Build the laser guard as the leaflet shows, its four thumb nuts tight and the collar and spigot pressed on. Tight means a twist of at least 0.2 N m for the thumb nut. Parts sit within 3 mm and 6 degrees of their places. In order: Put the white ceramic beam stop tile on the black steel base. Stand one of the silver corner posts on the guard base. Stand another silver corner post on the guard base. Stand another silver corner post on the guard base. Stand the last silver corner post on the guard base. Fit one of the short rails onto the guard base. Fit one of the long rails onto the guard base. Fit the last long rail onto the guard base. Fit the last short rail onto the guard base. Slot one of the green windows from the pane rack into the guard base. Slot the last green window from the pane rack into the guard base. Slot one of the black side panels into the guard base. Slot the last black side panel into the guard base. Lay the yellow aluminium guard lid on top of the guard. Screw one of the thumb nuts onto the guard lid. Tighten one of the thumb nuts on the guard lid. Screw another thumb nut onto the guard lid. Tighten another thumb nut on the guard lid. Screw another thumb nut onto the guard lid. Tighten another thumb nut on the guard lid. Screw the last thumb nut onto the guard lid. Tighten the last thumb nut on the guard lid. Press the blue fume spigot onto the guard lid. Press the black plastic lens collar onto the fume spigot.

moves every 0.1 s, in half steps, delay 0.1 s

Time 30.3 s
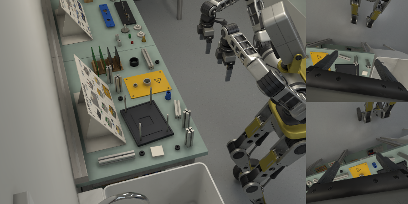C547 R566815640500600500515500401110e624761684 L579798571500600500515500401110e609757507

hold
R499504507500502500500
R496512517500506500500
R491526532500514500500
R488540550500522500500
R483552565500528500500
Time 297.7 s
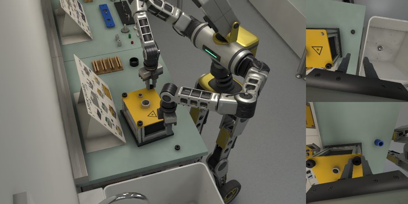C547 R497842592500600499586500552024e483750653 L514827510500600500517500402040e584771492

hold
hold
R500500500500496500500
R500500500500462500500
R500500500500420500500
R500500500500394500500e488522509
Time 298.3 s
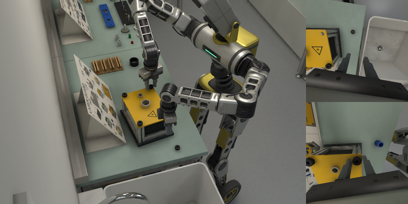C547 R497842592500600500580500561033e483751653 L514827510500600500517500402040e584771492

R500500500500388500500
R500500500500388500500e488522509
R500500500500388500500
R500500500500388500500
R500500500500388500500e491518506
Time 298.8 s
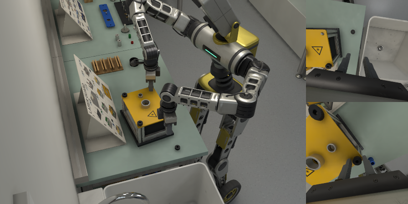C547 R497842592501600500492500600033e480756655 L514826510500600500517500402040e584771492

R500500500500388500500
R498500501500386500500
R500500500500386500500e493516505
R500500500500388500500
R500502500500388500500
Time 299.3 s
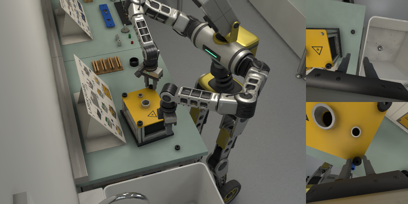C547 R497842592500600501410500543033e478760656 L514827510500600500517500402040e584771492

R500500500500388500500e503494497
R500500500500388500500
R500500500500388500500
R500500500500388500500
R500500500500386500500e502496499
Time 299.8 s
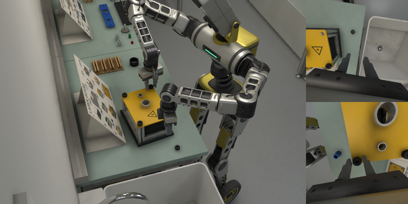C547 R497842592500600501417500445033e478761656 L514827510500600500517500402040e584771492

R500500500500386500500
R500500500500388500500
R500500500500388500500
R500500500502388499500
R500500500502388499500e501494497
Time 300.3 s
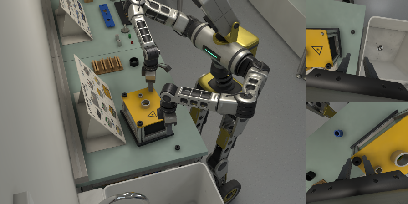C547 R497842592499600500505500400033e478761657 L514827510500600500517500402040e584771492

R500500500500388500500
R500500500500388500500
R500500500500386500500
R500500500500386500500e502496499
R500500500500390500500
